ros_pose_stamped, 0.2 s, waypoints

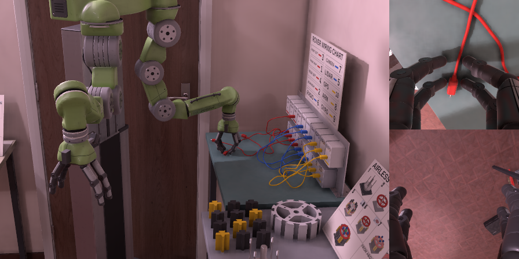R 296 -619 297, 0 0 -100, 100 7 0, 126, tips 18 -74 147, 18 74 147, -18 74 147, -18 -74 147. L 284 407 15, 0 -1 -100, 99 17 0, 21, tips 19 19 146, 18 -18 146, -18 -19 147, -18 18 147. Base. Camera 1062 -1502 918, -41 83 -37, 89 45 1
right_pose: {position: {x: 0.2956, y: -0.6186, z: 0.2965}, orientation: {x: -0.682, y: -0.732, z: -0.001, w: 0.001}}
right_gripper: {position: 0.1261}
right_thumb: {thumb_x: 0.0184, thumb_y: -0.0739, thumb_z: 0.1467}
right_index: {index_x: 0.0184, index_y: 0.0737, index_z: 0.1467}
right_middle: {middle_x: -0.0184, middle_y: 0.0737, middle_z: 0.1467}
right_ring: {ring_x: -0.0184, ring_y: -0.0737, ring_z: 0.1467}
left_pose: {position: {x: 0.2842, y: 0.4073, z: 0.0147}, orientation: {x: 0.646, y: 0.763, z: -0.004, w: 0.003}}
left_gripper: {position: 0.0209}
left_thumb: {thumb_x: 0.0188, thumb_y: 0.0186, thumb_z: 0.1464}
left_index: {index_x: 0.0184, index_y: -0.0183, index_z: 0.1463}
left_middle: {middle_x: -0.0184, middle_y: -0.0185, middle_z: 0.1467}
left_ring: {ring_x: -0.0184, ring_y: 0.0181, ring_z: 0.1466}
base: {forward: 0.0000, left: 0.0000, turn_left: 0.000}

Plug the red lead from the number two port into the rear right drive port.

right_pose: {position: {x: 0.2959, y: -0.6182, z: 0.2968}, orientation: {x: -0.682, y: -0.732, z: 0.000, w: 0.002}}
right_thumb: {thumb_x: 0.0184, thumb_y: -0.0738, thumb_z: 0.1467}
right_index: {index_x: 0.0184, index_y: 0.0736, index_z: 0.1467}
right_middle: {middle_x: -0.0184, middle_y: 0.0736, middle_z: 0.1467}
right_ring: {ring_x: -0.0184, ring_y: -0.0736, ring_z: 0.1467}
left_pose: {position: {x: 0.2842, y: 0.4073, z: 0.0128}, orientation: {x: 0.646, y: 0.763, z: -0.004, w: 0.003}}
left_gripper: {position: 0.0147}
left_thumb: {thumb_x: 0.0188, thumb_y: 0.0146, thumb_z: 0.1464}
left_index: {index_x: 0.0184, index_y: -0.0143, index_z: 0.1463}
left_middle: {middle_x: -0.0184, middle_y: -0.0135, middle_z: 0.1467}
left_ring: {ring_x: -0.0184, ring_y: 0.0131, ring_z: 0.1466}
base: {forward: 0.0001, left: 0.0000, turn_left: 0.000}
